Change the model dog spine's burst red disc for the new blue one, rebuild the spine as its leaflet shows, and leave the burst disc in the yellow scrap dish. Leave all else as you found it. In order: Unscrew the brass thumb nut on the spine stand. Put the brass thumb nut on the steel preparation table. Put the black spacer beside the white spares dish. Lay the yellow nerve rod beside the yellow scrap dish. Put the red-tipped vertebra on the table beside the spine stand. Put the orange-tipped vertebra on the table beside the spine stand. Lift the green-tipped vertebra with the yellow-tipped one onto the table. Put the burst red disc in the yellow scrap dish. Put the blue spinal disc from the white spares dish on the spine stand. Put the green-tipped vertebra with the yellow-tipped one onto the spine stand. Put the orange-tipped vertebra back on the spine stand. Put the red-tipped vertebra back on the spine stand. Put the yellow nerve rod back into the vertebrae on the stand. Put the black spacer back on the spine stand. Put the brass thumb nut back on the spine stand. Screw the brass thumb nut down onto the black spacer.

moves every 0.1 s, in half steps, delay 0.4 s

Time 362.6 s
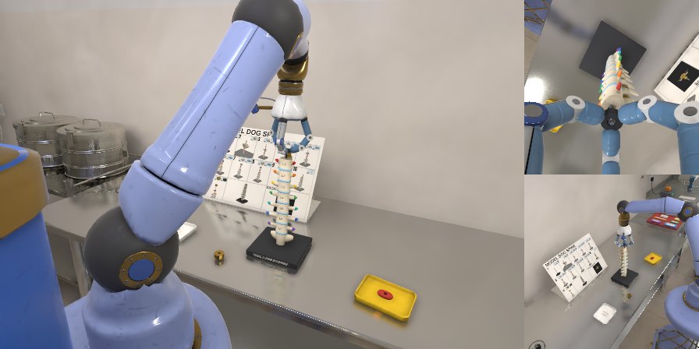C520 R519556448500600500540500592016t500484632i514508632m486507632e503489369

hold
hold
R500502500
R500504500
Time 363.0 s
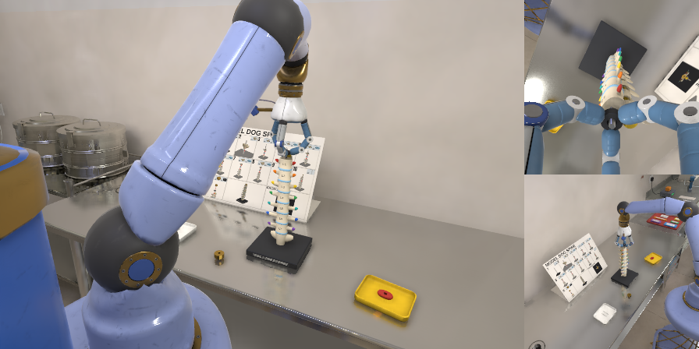C520 R519557448500600500540500592016t500484632i514508632m486507632e504489369

R500506500
R499506502
R500506500
R500504500
R500502500
R500502500
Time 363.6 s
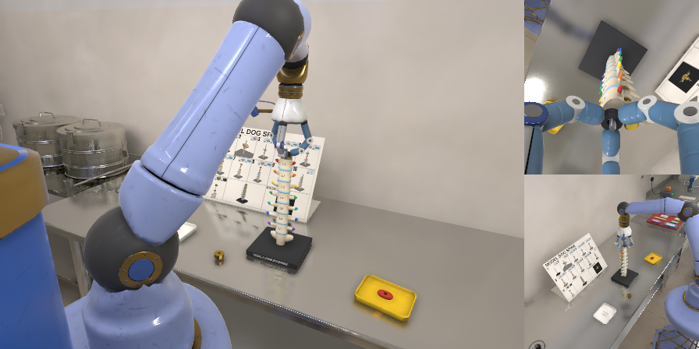C520 R519558448500600500540500592016t500484632i514508632m486507632e504489369

hold
hold
hold
Rt500501499i498499498m502499499
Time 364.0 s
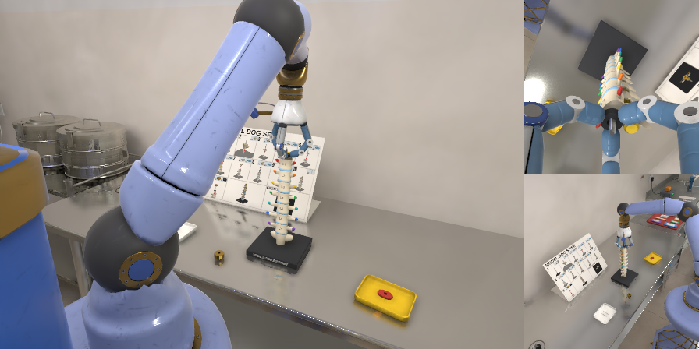C520 R519559448500600501540499592016t500484632i514508632m486507632e504489369

Rt500501500i499500500m501500500
Rt500499500i501500500m499501500
Rt500498500i501501500m498501500
Rt500497500i502501500m498501500
Rt500497500i503501500m497501500
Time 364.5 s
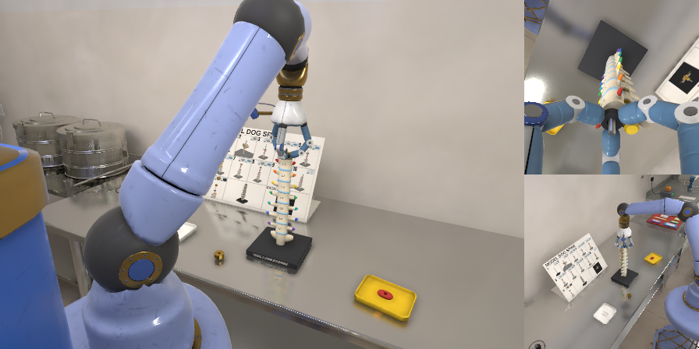C520 R519559448500600500540499592017t500484632i514508632m486507632e504489369

Rt500495500i504503500m496503500
hold
hold
Ri501501500
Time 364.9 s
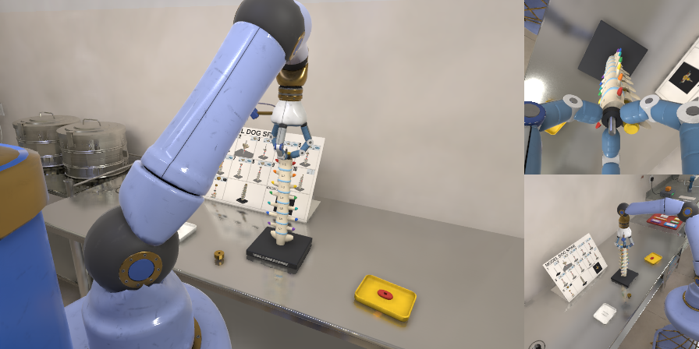C520 R519559448500600500540499592021t500481632i516509632m484509632e504489369

Ri501500500
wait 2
R500494500
R500488500
R500480500
R500474500
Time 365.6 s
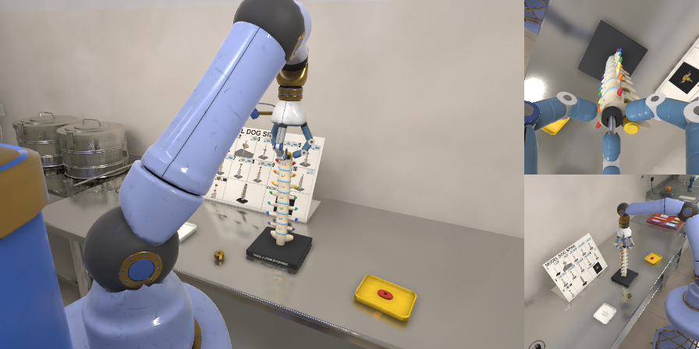C520 R519559448500600500540500592030t500476632i520511632m480511632e504489369

R500468500
R496464498
R488458497500496500500e494496498
R476456494500490500500
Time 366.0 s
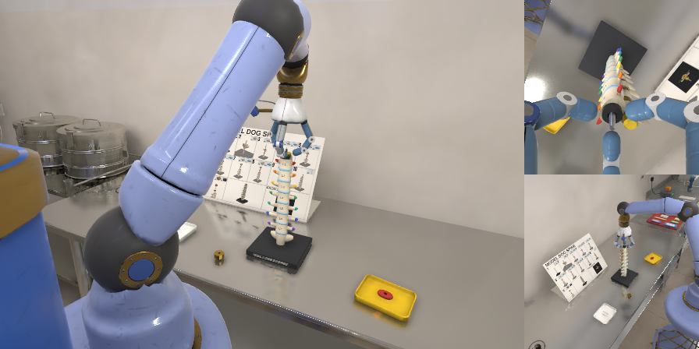C520 R519557448500600501540499592030t500476632i520511632m480511632e503489369

R463460490500480500500
R452468486500470500500
R448480484500464500500
R447490481497462501500
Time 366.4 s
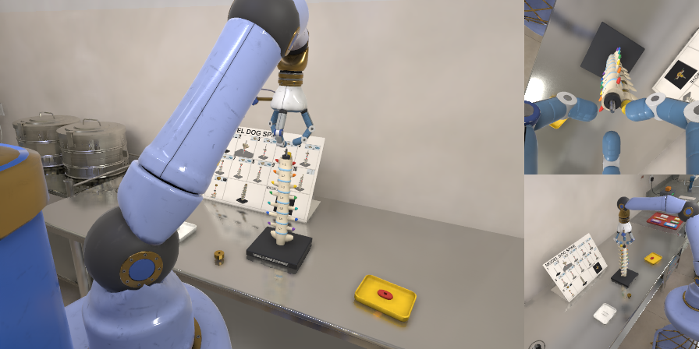C520 R518550448500600501539499592030t500476632i520511632m480511632e502488369

R449502482497462501500
R454510485499462502500
R459516484500462500500e495492482
R459520484500462500500
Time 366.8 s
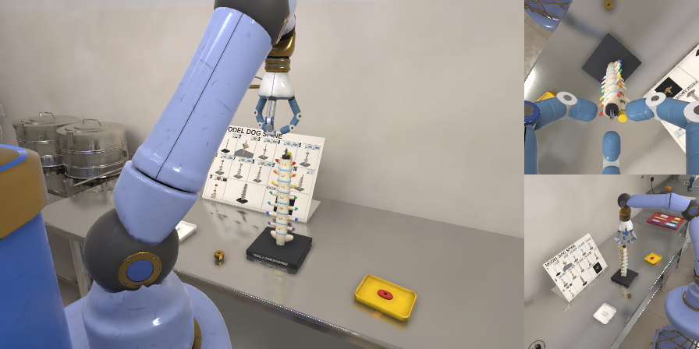C520 R509543445501600501521499598030t500476632i520511632m480511632e498484365

R461524485499462502500
R464526489499462502500
R467528490500462500500
R469530491500462500500
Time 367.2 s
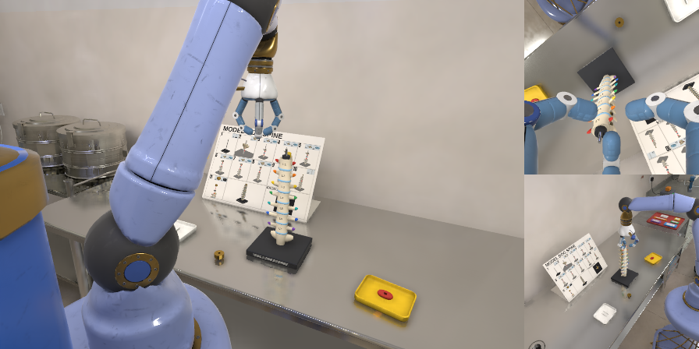C520 R498545441501600500490500599030t500476632i520511632m480511632e494481360

R472530490500462500500
R475532491499462502500
R477534492499462502500
R479534493500462500500
